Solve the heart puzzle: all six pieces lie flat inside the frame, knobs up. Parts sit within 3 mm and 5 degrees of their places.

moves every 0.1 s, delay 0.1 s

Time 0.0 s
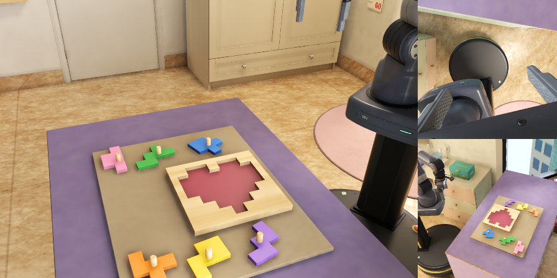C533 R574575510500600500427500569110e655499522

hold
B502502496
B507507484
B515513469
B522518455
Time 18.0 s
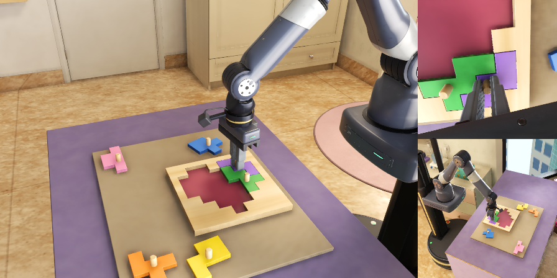C533 R519647451501600500450501587011e569522467

hold
R500499501
R500494501
R501485501
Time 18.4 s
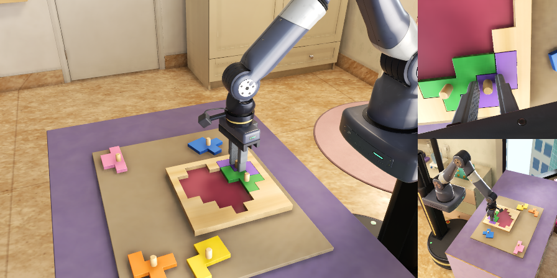C533 R519647451501600500450500587025e569523467

R498479505
R493481513500499501500
R487486521
R481491528500499500500
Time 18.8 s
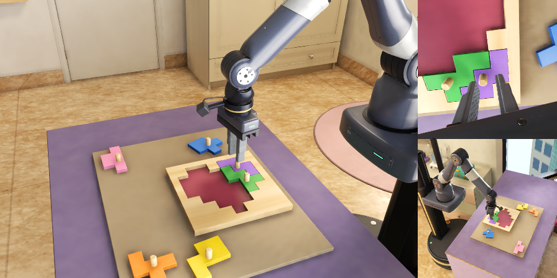C533 R517640454500600500450500586025e572519470

R479496532500498500500
R479500534
R479504533500499501500
R480509531501498501500
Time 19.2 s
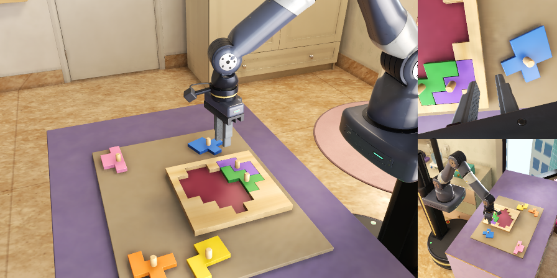C533 R508638467500600500448500585025e569521477

R483510526
R488508520
R493505513
R497502505
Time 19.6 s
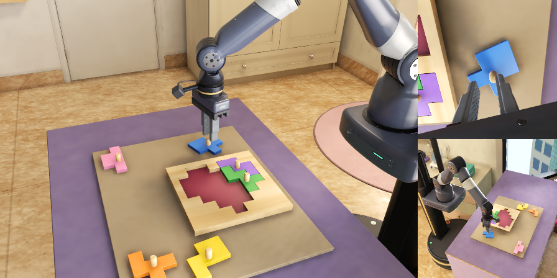C533 R501642478500600500446500584025e563526482

hold
hold
hold
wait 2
R501500499
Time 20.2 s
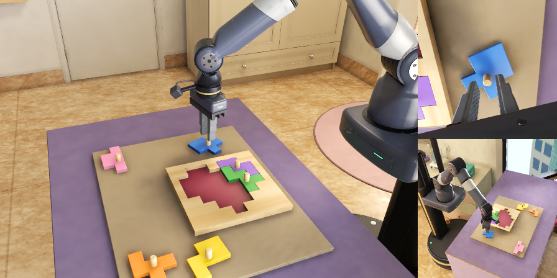C533 R500643480499600500446499584025e562526483

hold
R501499500
R501499501
hold
R501503501
R501510502499499500500
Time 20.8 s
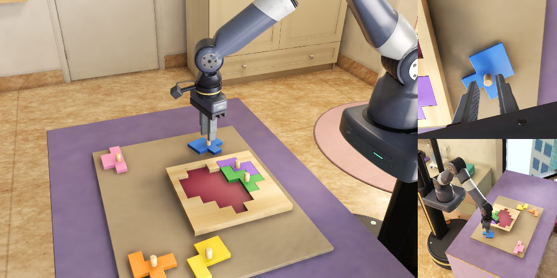C533 R500643479499600500446499584025e562526483

R501514502
R501511501
R501506500
hold
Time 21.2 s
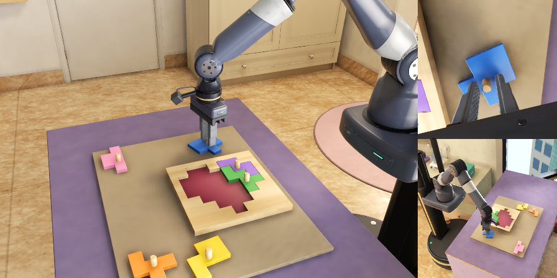C533 R500648480499600500446500584025e560529483

hold
R501499500500500500474
hold
hold
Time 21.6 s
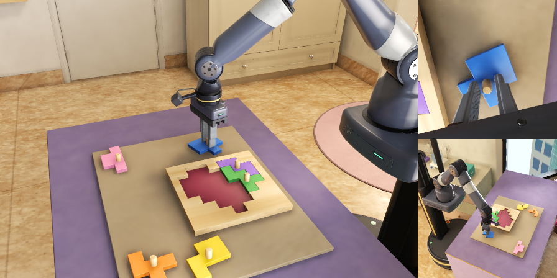C533 R500649480499600500445500584024e560529483

hold
R501498501
R501491500
R500481500
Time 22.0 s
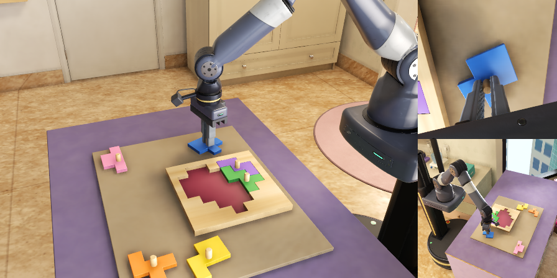C533 R500648480500600500445500584011e560529483

R500476497500501500500
R501476493500502500500
R500481482500503500500
R499488471500505500500
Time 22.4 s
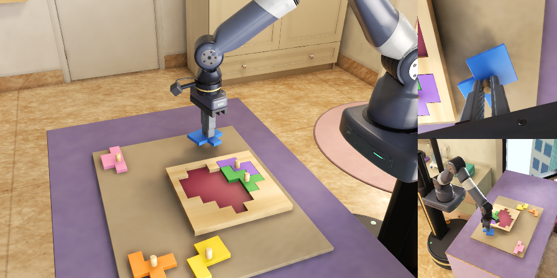C533 R500639478499600500447500585011e564525482

R499493461500507499500
R500494456499509500500
R500496454499509500500
R499497455500509500500
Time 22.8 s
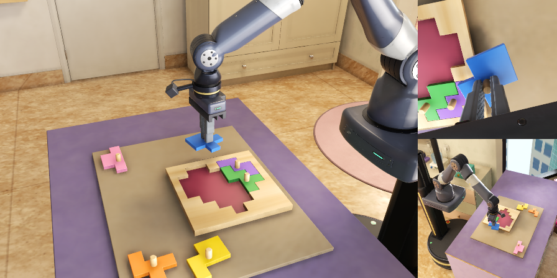C533 R499636462500600500456500590011e565524475

R498499455500509500500
R498501455499509500500
R499502459499508500500
R499502465500506501500
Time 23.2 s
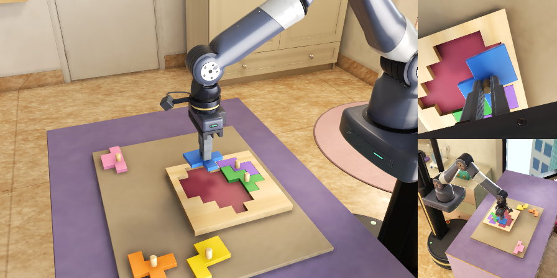C533 R498635442500600500469500595011e564528465

R500505474500505501500
R500508482499504500500
R500512490
R500514497
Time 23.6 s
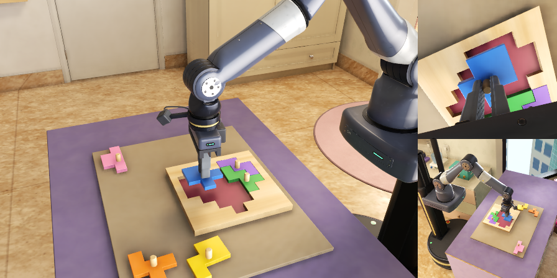C533 R498638430500600500477500597011e563532458

R501512500
R501506501
hold
hold
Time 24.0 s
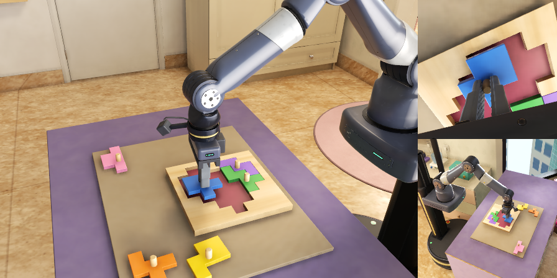C533 R498643429500600499477501597011e561535457

hold
R500500500
R500501500
R500502500
R500503500
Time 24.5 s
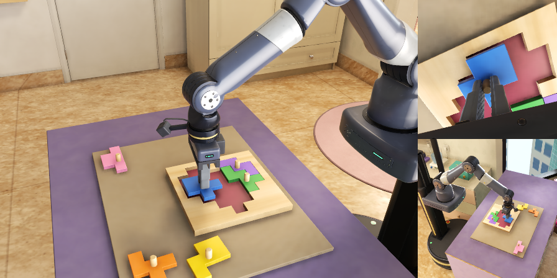C533 R498644429500600499477501597011e561535457

R500504500
R500505500
R500504500
R500503500
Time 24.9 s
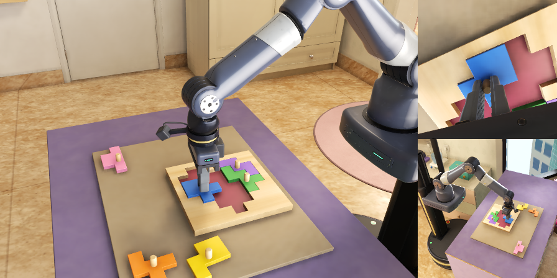C533 R497646428500600499477501597011e560537456

R501503501
hold
hold
R501499501
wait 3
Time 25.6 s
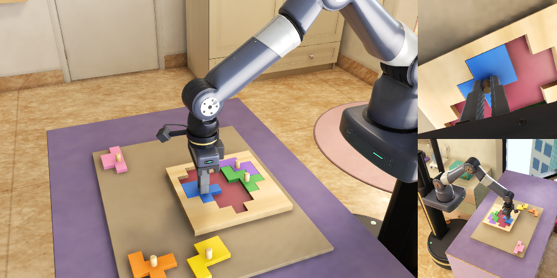C533 R497647428500600499477501597011e559537456

hold
hold
R500499500500500500514
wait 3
R501494501
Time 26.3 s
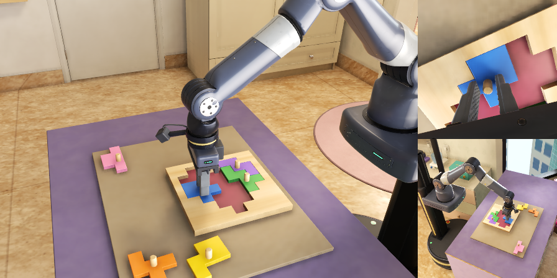C533 R497647428500600499477501597025e559537456

R501484501
R498478495500499501500
R494480485500497503500
R489486475499495505500
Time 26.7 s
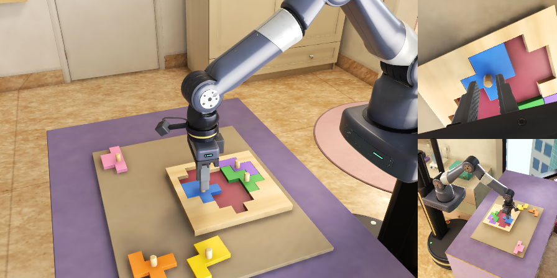C533 R497641427499600499476500597025e561535456

R486491467498493506500
R484495462497492507500
R483497460497492508500
R483498460497491508500
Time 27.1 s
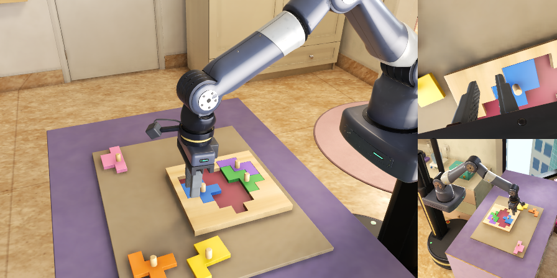C533 R490637413491600496467500594025e561538450

R483499460497491507500
R482501460496492507500
R482502461496492507500
R483504462496492507500
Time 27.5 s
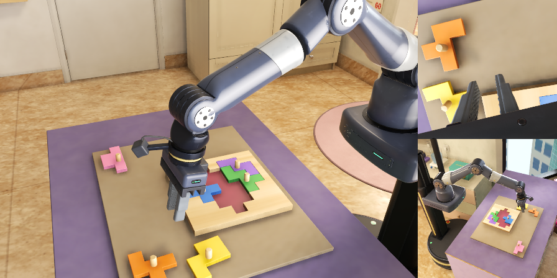C533 R482637395481598490455500589025e560547443

R485507463496492507500
R487508469496493506500
R490507477496495504500
R494504487498497503500
